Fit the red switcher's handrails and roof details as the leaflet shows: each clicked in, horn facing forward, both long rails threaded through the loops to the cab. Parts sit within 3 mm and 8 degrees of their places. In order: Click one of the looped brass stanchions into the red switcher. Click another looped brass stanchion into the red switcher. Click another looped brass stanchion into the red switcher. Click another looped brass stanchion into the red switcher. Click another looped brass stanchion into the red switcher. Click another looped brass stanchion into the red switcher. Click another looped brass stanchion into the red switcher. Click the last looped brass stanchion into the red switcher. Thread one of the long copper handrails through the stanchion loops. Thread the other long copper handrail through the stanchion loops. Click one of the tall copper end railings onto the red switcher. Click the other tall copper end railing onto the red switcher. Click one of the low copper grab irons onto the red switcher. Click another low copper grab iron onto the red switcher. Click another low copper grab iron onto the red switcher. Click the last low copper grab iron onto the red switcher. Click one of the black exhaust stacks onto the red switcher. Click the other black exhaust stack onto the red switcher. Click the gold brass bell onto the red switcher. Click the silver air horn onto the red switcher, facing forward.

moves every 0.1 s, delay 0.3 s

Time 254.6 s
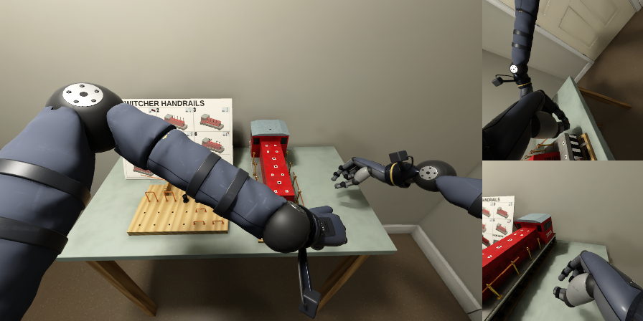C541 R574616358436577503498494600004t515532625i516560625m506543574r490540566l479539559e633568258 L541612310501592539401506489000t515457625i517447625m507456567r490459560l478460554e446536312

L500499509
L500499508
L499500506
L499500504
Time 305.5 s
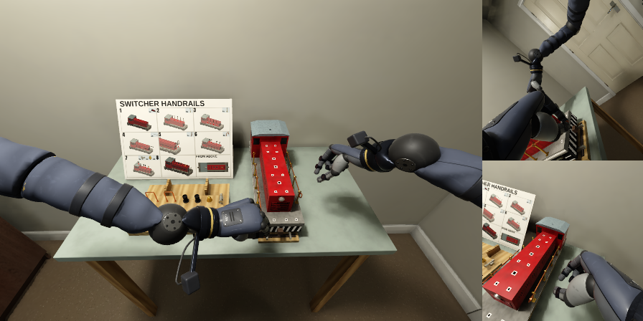C541 R554600350458591504498495600004t515532625i516560625m506543574r490540566l479539559e631564265 L512612314547585524414550489000t515458624i517449625m506455562r490457556l478458551e399542301

L500499504e499501500
L500499505e499501500
L499501506e499503499
L499499507e498502499
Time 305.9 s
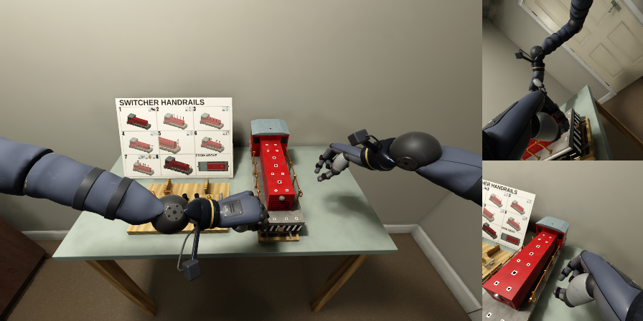C541 R554600350458590504498495600004t515532625i516560625m506543574r490540566l479539559e630564265 L511611317547585524414550489000t515458624i517449625m506455562r490457556l478458551e399543301

L500499509499500500500e498503500
L500500511e499504500
L499500514
L499499516
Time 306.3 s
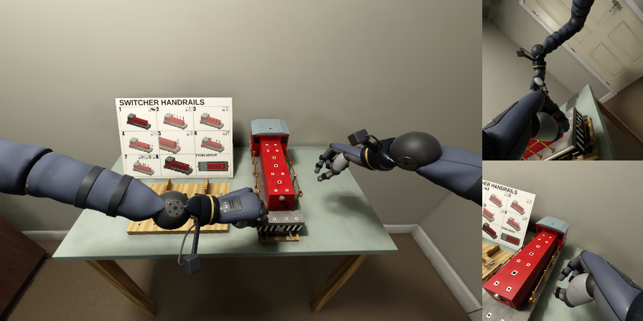C541 R554600350458590504498495600004t515532625i516560625m506543574r490540566l479539559e631564265 L511611319547585524414550489000t515458624i517449625m506455562r490457556l478458551e399543301

L500499516
L500500515
L500500513500501500500
L499500511499502500500
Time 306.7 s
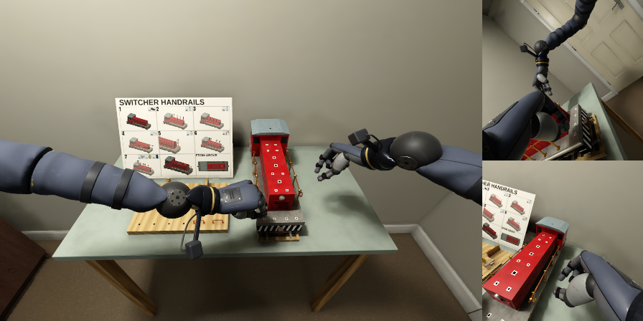C541 R554599350458591504498495600004t515532625i516560625m506543574r490540566l479539559e631564265 L511610327547585524414550488000t515458624i517449625m506455562r490457556l478458551e398546301

L499499508
L499500505
L500500504
L500500504
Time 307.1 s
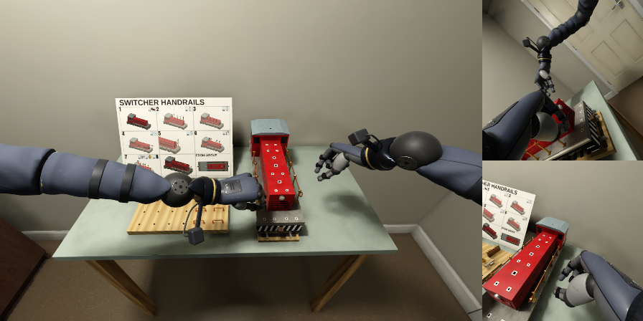C541 R554599350458591504498495600004t515532625i516560625m506543574r490540566l479539559e631564265 L511610331547586522414550489000t515458624i517449625m506455562r490457556l478458551e397549301

L500500506
L500500507
L500500507
L500499507
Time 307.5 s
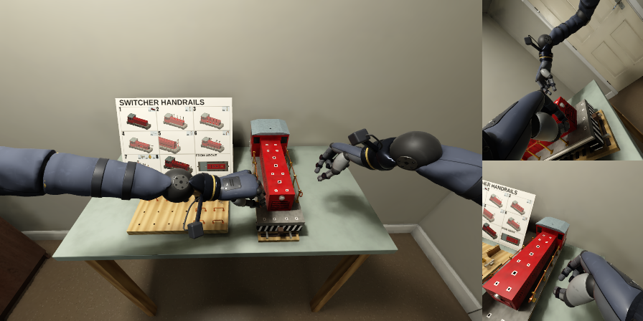C541 R554599350458591504498495600004t515532625i516560625m506543574r490540566l479539559e631564265 L511610334547585522414550489000t515458624i517449625m506455562r490457556l478458551e397551301

L500499507
L500500506
hold
hold
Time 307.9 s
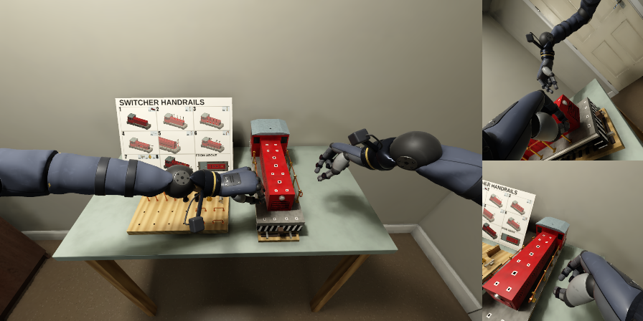C541 R554599350458591504498495600004t515532625i516560625m506543574r490540566l479539559e631564265 L511610336547585522414550489000t515458624i517449625m506455562r490457556l478458551e397552301

hold
hold
hold
hold
hold
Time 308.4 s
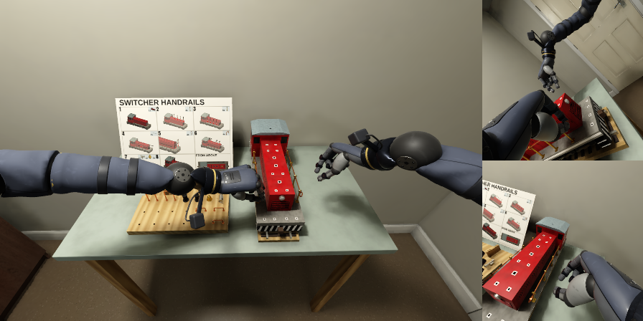C541 R554599350458591504498495600004t515532625i516560625m506543574r490540566l479539559e631564265 L511610337547585522414550489000t515458624i517449625m506455562r490457556l478458551e397553301

L500500502
L500500505
L500500506
L500500505
L500500504
L501500504
L501500503
